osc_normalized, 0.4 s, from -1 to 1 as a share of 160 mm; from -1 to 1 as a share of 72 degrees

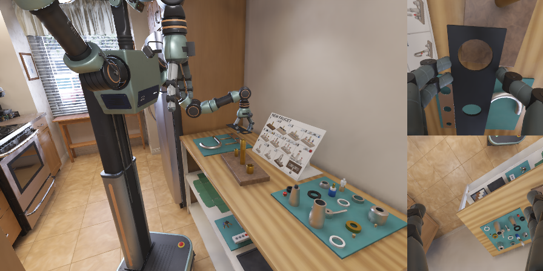R 380 -366 1403, 0 0 -100, 0 100 0, 126, tips 0 -75 146, 12 74 147, -12 74 147. L 571 319 1064, 0 0 -100, -90 -44 0, 54, tips 0 35 145, 12 -36 146, -12 -37 146. Base. Camera 524 -860 1498, -16 92 -37, 99 16 -5

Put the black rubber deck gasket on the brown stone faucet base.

[0.000, -0.003, -0.001, 0.000, 0.000, 0.000, -1.00, 0.000, 0.000, 0.000, 0.000, 0.000, 0.000, 0.000, 0.000, 0.000, 0.075, -0.320, 0.035, 0.000, 0.000, 0.000, 0.38, 0.000, 0.000, 0.000, 0.000, 0.000, 0.000, 0.000, 0.000, 0.000, 0.000, 0.000, 0.000]
